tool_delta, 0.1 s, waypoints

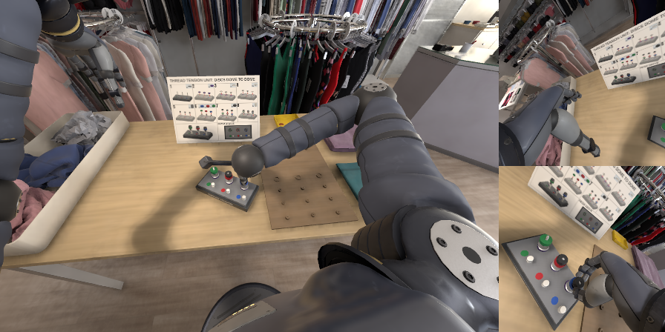R -18 460 358, -1 100 -1, 1 1 100, 18, tips 16 30 124, 24 63 125, 6 63 124, -10 43 56, -22 42 51. L -305 170 391, 0 100 0, 47 0 -88, 96, tips 15 12 123, 21 -106 124, 4 -106 125, -13 -107 122, -28 -104 102. Base. Camera 548, 0 74 67, 100 0 0

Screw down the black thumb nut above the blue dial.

R500500499500499523485t502514496i499493498m500494498r500499501l501500500 L500500500 B501500500
